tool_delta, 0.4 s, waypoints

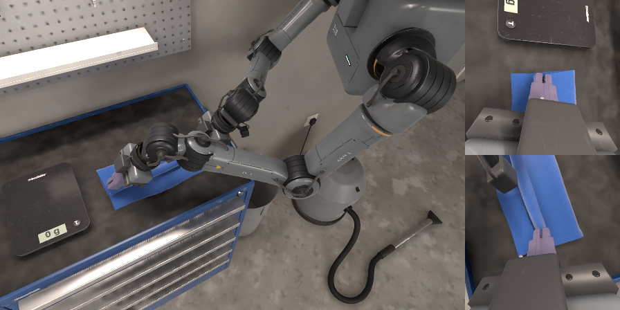R -43 712 530, -58 80 -12, -39 -15 91, 3. L -235 712 407, -64 76 -11, -34 -15 93, 3. Camera 1718, 8 80 59, 100 -10 0

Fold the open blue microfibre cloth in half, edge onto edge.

R492493509500500499517 L491493509501500501517
